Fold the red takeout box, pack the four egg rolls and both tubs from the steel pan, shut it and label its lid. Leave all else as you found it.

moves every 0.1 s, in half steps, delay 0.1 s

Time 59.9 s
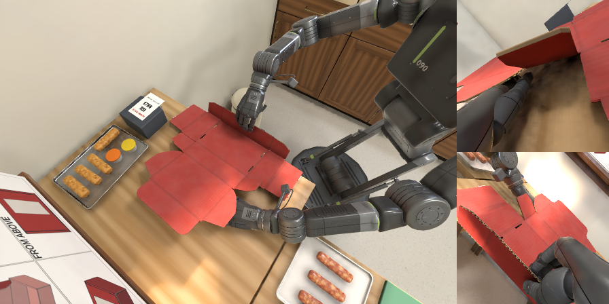C560 R521658362490598482461479410000t516540623i520553625m504550625r488547621l473549609e581627454 L502681290461591512587541473029t556396574i527356596m504347602r482355598l460377585e617631283

hold
Rt493526486i499480490r499500500
hold
hold
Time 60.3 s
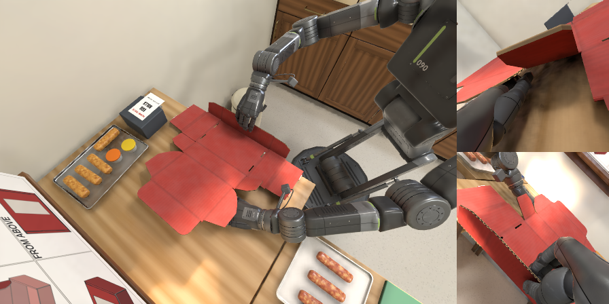C560 R521658362490598482461479410000t516540623i520553625m504550625r488547621l473549609e581627454 L502681291461591512587541473029t556396574i527356596m504347602r482355598l460377585e617631283

R502498498i498483492m501494497r501497499
R504500497i498485493 L504496501
hold
hold
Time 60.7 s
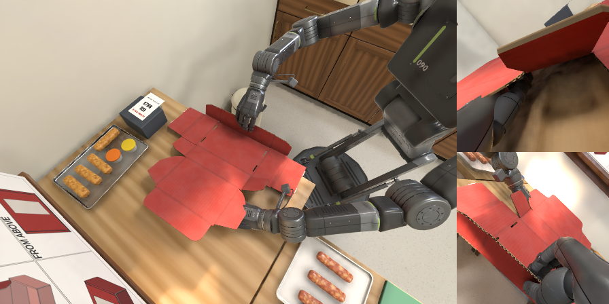C560 R521658362490598482461479410000t515539623i521552625m504550625r488547621l473549609e580627454 L502681291461591512587541473029t556396574i527356596m504347602r482355598l460377585e617632283

R502498500i496488495
Rt494528486i495491496r500496498
R500498498 L510496496500496498500
R499498494i496487494r501495497 L525494490500490498500
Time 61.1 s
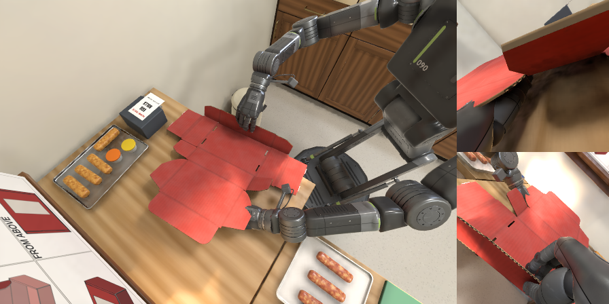C560 R521658362490598482461479410000t514539623i524552625m504550625r488548622l473549609e581627454 L502681291461591512587541473029t556396574i527356596m504347602r482355598l460377585e618632283

R499498492t496527487i497485493r502494497 L540492485500484500500
R500498490 L546492484500482502500
R500498490i499483492 L544490486500484502500
R498500490i500482491r501495497 L542492487500484500500
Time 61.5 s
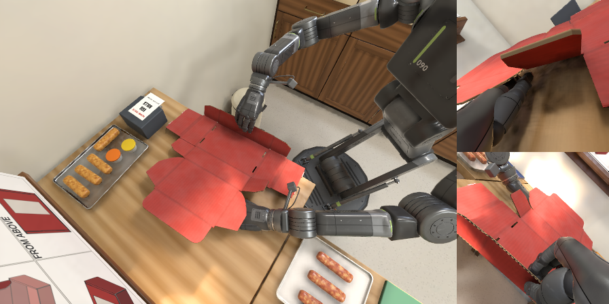C560 R521658360490598482462479410000t513539623i519553625m504550625r488547621l473549609e580627452 L510680287460591507590541483029t556396574i527356596m504347602r482355598l460377585e630637274

R499500494 L531492489500486500500
R500500498t498527487i500481490 L515496495e515508495
Ri500482492r500497498
Rt498527487i499483492
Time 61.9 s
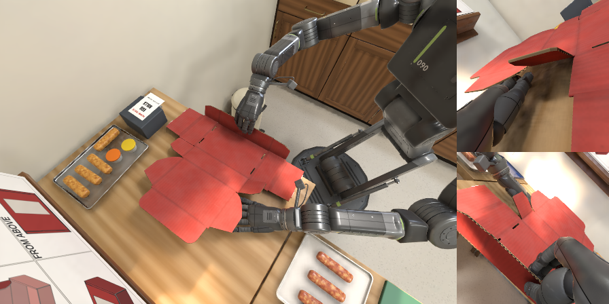C560 R520658359490598482462479410000t513539623i521552625m504550625r488547621l473549609e579627451 L515679286459591504591541490029t556396574i527356597m504347602r482355598l460377585e634640273

R502500500i498484493 L502498500
Rt499527487i500481491r501496498
L498498502
Ri499483492 L483500507500508500500
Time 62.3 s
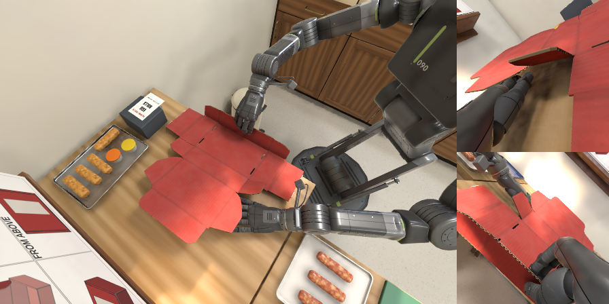C560 R520658359490598482461479410000t513539623i521552625m504550625r487547621l473549609e579627451 L515679285459591504591541490029t556396574i527356597m504347602r482355598l460377585e634640273

Ri498484493 L468502512500516500500i500500501
L459500507500520500500
L462502505500520500500
L476498504i500500499
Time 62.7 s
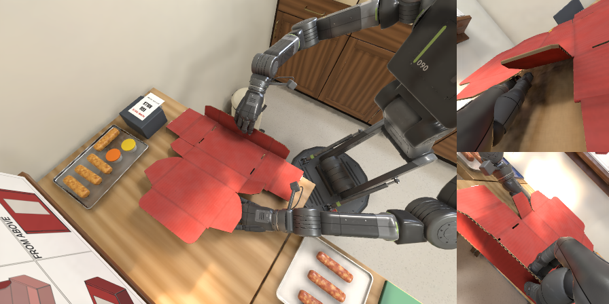C560 R520658359490598482461479410000t513539623i521552625m504550625r488547620l473549609e579627451 L508680287461592508589540479029t556396574i527356597m504347602r482355598l460377585e623632274

L492498503i500500499
Rt500527487i498483492
hold
Rt499521491i498487494m500496498r501497499
